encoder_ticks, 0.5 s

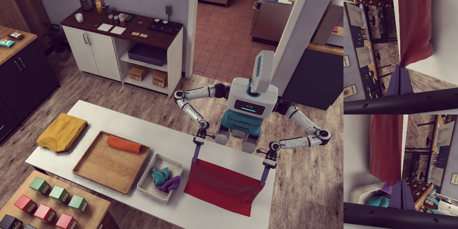R joints 83 63 -90 122 33 -62 -14, 589 -258 242, 81 2 -58, 58 -5 81, 2. L joints 98 52 -106 120 33 -63 -2, 597 202 244, 81 -4 -58, -58 -4 -81, 2. Torso joints 406. Base. Camera 1397 -112 1721, -59 -23 -77, -36 93 -1
2993,2768,1027,3434,2425,1347,1894,2,3157,2645,841,3413,2427,1335,2022,2,406,0,0,2048

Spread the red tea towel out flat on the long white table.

2881,2865,975,3563,2296,1383,2012,0,3055,2723,791,3551,2290,1322,2137,2,407,0,0,2048
